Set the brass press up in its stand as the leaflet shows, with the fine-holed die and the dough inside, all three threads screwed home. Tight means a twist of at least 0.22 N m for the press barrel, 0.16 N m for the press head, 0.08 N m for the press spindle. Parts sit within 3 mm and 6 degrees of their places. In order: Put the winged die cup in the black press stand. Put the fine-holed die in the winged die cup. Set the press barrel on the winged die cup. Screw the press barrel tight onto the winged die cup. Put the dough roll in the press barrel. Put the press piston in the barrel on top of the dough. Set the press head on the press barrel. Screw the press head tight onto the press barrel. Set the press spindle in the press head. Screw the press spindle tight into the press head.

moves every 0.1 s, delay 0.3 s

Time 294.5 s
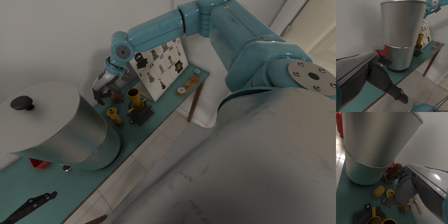C558 R445605322505599484402502481041t515509625i515587626m506544574e534540350 L427610229558575533550500413096t515512623i521394624m504394625e437578124

hold
hold
R501512498501499501500
R501524496e497509499
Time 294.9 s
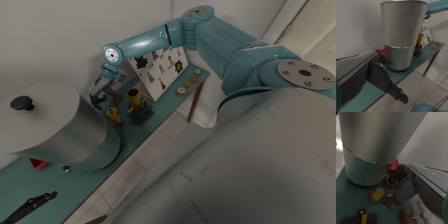C558 R438612323507598480406500467038t515510624i515583625m506543574e525548348 L427610229558575533550500413096t515512623i521394624m504394625e437578124

R501531494e496512498
R501531494501500500500e496513497
R502527495e497513497
R502521496e498510497
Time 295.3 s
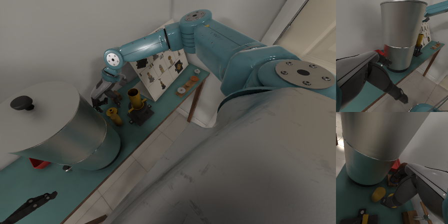C558 R438617322507598480406500466040t515509624i515584625m506543574e525550348 L427610229558575533550500413096t515512623i521394624m504394625e437578124

R500511498
R500504499
hold
Rt500504500i500497500
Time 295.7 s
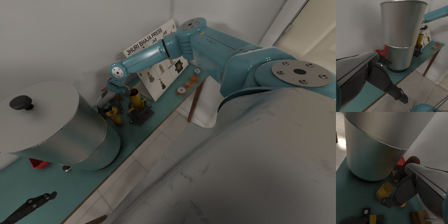C558 R439628320507598481406500466040t515509624i515584625m506543574e523555346 L427609229558575533550500413096t515512623i521394624m504394625e437578124

Rt500509500i500491500
Rt500513500i500488500
Rt500511500i500488500
Rt500509500i500488500
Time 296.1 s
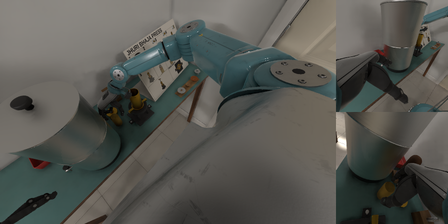C558 R438629320507598481406500466037t515511624i515583625m506543574e523556346 L427610229558575533550500413096t515512623i521394624m504394625e437578124

Rt500508500i500495500
Rt501500500i501498499
Rt501503499i501494498m500500498
Rt501507498i502489497m500500497
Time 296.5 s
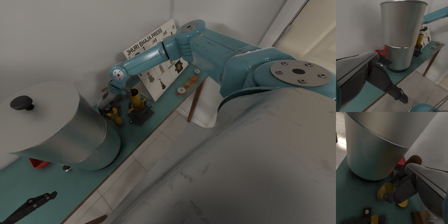C558 R438629320507598481406500466020t515522624i515571626m506543574e523556346 L427610229558575533550500413096t515512623i521394624m504394625e437578124

Ri501491498m500500497
Rt501510498i501490498m500500497
Rm500500497
Rm500500497
Rm500500497
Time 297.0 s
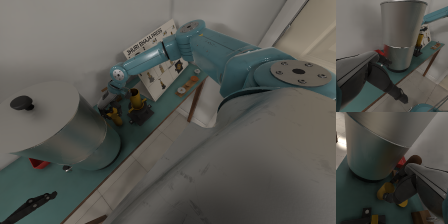C558 R438629320507598481406500466020t515522624i516570625m506543571e523556346 L427610229558575533550500413096t515512623i521394624m504394625e437578124

hold
Rm500500497
R500493500
R501480501m500500497
R504467502500499501500
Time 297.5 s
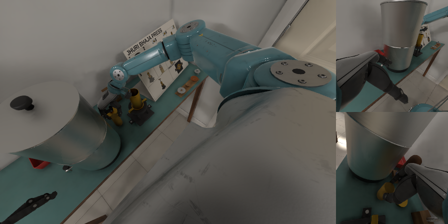C558 R438629320507598481406500466019t515522624i515570625m506544567e523556346 L427610229558575533550500413096t515512623i521394624m504394625e437578124

R508458504500497500500
R511453505499495500500m500501499e514477506
R513452506499495500500
R515453506500493499500
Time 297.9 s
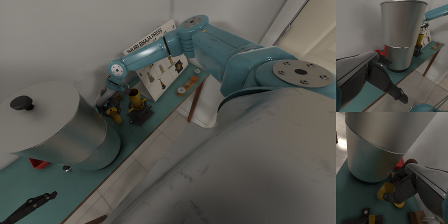C558 R439622320506598481406500466019t515522624i515570625m506544564e525552347 L427610229558574533550500413096t515512623i521394624m504394625e437578124

R516453507500491499500
R518455508499489500500
R521458510499488500500e513484501
R525462514500486499500
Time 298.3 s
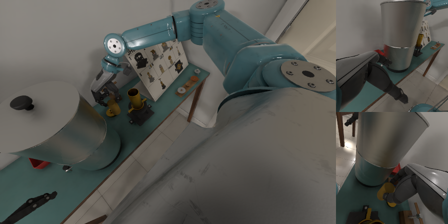C558 R445602322508598482409500458020t515522624i515570625m506544563e532543350 L427610229558574533550500413096t515512623i521394624m504394625e437578124

R529467517500484499500
R529477518499483499500
R525486517499484500500
R518498512500487499500
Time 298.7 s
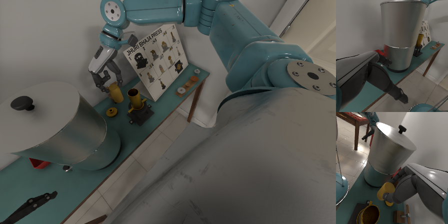C558 R453585327511598484418500443020t515522624i515570625m506545563e537537350 L427610229558575533550500413096t515512623i521394624m504394625e437578125

R510510506500491499500
R503513502500495499500
R501508501
hold
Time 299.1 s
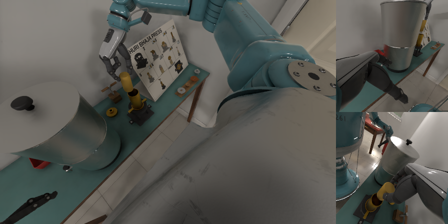C558 R464578333514598486432499427020t515522624i515569625m506545563e541537350 L427610229558575533550500413096t515512623i521394624m504394625e437578125

hold
hold
R500501500
R501503500
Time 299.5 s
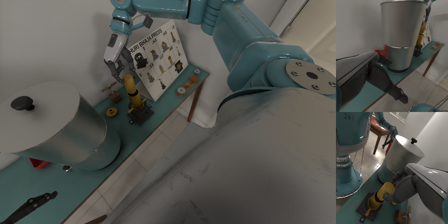C558 R465582334516598487435500424020t515522624i515569625m506545563e540538350 L427610229558575533550500413096t515512623i521394624m504394625e437578125

R501509500
R501516500
R500521500
R500521500e501506500
